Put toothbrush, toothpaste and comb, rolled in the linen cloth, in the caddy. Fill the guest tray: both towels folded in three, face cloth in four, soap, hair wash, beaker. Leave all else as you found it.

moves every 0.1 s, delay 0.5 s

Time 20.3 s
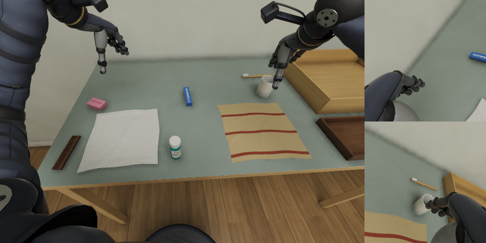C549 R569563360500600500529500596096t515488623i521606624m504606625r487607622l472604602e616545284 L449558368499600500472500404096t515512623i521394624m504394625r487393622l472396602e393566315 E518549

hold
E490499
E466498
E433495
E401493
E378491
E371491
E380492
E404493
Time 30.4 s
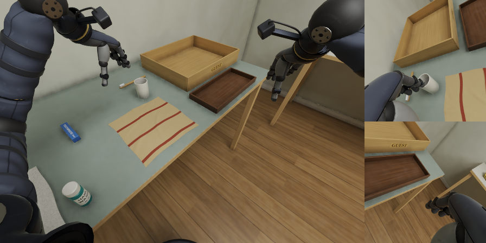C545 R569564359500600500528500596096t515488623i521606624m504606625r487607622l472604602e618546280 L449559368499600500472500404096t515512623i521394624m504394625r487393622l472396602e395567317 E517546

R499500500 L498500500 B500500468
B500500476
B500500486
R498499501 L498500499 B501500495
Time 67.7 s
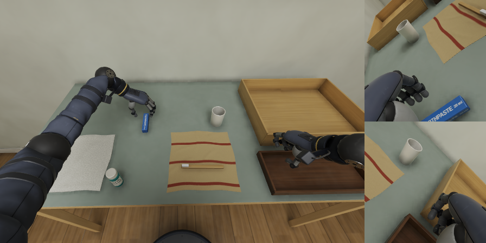C548 R587618325500600501479499598028t516517606i516577608m506544574r490540566l479539560e641546242 L454630381500600501400500491055t515488625i521418625m504418625r488418622l473416609e414587307 E500549

L501514499t500497500i500503500m500503500r500503500l500502500
L501517499t500493500i500504500m500502500l500502500
L501517499t501486498i500508499m500505499r500502500l500503500
L501514499t500498500i500501500m500501500l500502500
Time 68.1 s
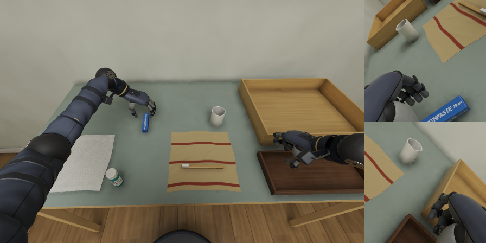C548 R587618325500600501479499598028t516517606i516577608m506544574r490540566l479539560e641546242 L454631381500600501400500491054t515488625i521418625m504419625r488418622l473416609e414588307 E500549

L501510499t500504500i500500501m500501500
L500505500500499500500
hold
hold
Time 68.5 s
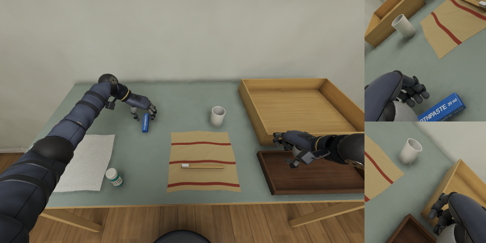C548 R587618325500600501479499598028t516517606i516577608m506544574r490540566l479539560e641546242 L455638381500600501401500490042t515479624i521424625m504422625r488422622l473420609e415591306 E500549

hold
Lt500496500i500507499m500505500r500505500l500504500
hold
Lt500496500m500505500r500505500l500504500
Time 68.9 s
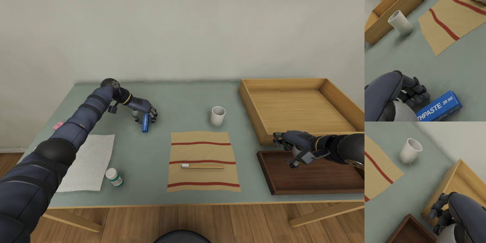C548 R587618325500600501479499598028t516517606i516577608m506544574r490540566l479539560e641546242 L455641381500600500401500489045t515483624i521424626m504423625r488422622l473420609e416592305 E500549

Lt500497500i500504500m500505500r500505500l500504500
Lt500497500i500504500m500505500r500505500l500505500
Lt500497500m500505500r500505500l500505500
Lt500497500i500504500m500505500r500505500l500505500
Lt500497500i500504500m500505500r500505500l500505500
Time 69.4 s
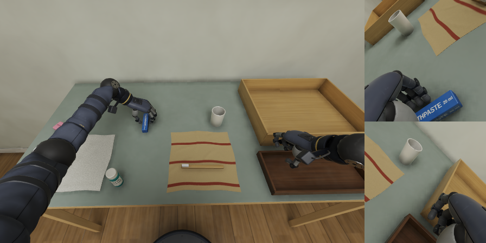C548 R587618325500600501479499598028t516517606i516577608m506544574r490540566l479539560e641546242 L455641381500600501401500489036t515479624i521430625m504428625r488427622l473424609e416592305 E500549

Lt500496500m500505500r500505500l500505500
Lt500499500i500504500m500505500r500505500l500505500
Lt500498500i500501500m500500499r500505500l500506500
Lt500491498i500503499m500501499r500501500
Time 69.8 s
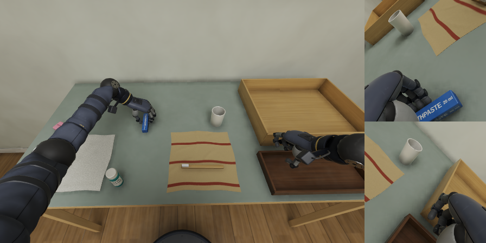C548 R587618325500600501479499598028t516517606i516577608m506544574r490540566l479539560e641546242 L455641381500600501401500489027t515476624i521434625m504434625r488433622l472430609e416592305 E500549

Lt501483496i500505498m500502499r500502499
Lt501482495i500507498m500504499r500503499
Li500509497m500505498r500503499l500501500
L500497499t500484496i499510497m500506498
